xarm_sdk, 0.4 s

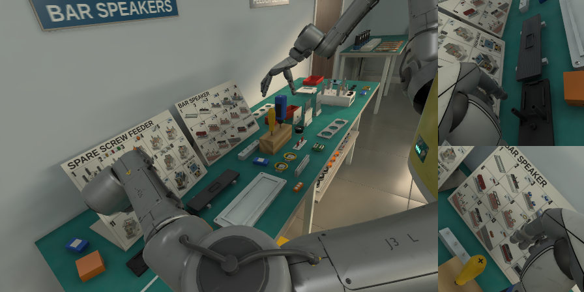R 481 -473 254, 0 0 -100, 100 0 0, 104, tips 9 -10 133, 25 112 135, 7 113 135, -11 113 131. L 749 133 78, -1 0 -100, -11 99 0, 73, tips 9 10 133, 16 -113 134, 7 -47 82, -11 -43 71. Base. Camera 400 510 565, 32 -81 -49, -95 -30 -11
right.set_servo_cartesian([480.9, -473.0, 253.8, -179.9, -0.1, 90.0])
right.set_gripper_position(850)
right.move_thumb(8.8, -9.9, 133.1)
right.move_index(24.9, 112.2, 134.9)
right.move_middle(6.5, 112.7, 135.3)
right.move_ring(-11.4, 113.1, 131.4)
left.set_servo_cartesian([748.5, 132.8, 77.6, -179.8, -0.3, -173.7])
left.set_gripper_position(602)
left.move_thumb(8.8, 9.9, 132.7)
left.move_index(16.1, -112.5, 134.1)
left.move_middle(6.7, -47.0, 82.2)
left.move_ring(-10.8, -43.5, 71.2)
base.move(0.0, 0.0, 0.0)

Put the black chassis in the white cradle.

right.set_servo_cartesian([481.0, -473.0, 253.8, -179.9, -0.1, 90.0])
left.set_servo_cartesian([748.0, 133.1, 68.7, -180.1, -0.2, -173.0])
left.set_gripper_position(604)
left.move_thumb(8.9, 10.1, 132.7)
left.move_index(16.4, -112.4, 134.0)
left.move_middle(6.6, -47.2, 80.5)
left.move_ring(-10.8, -43.6, 71.5)
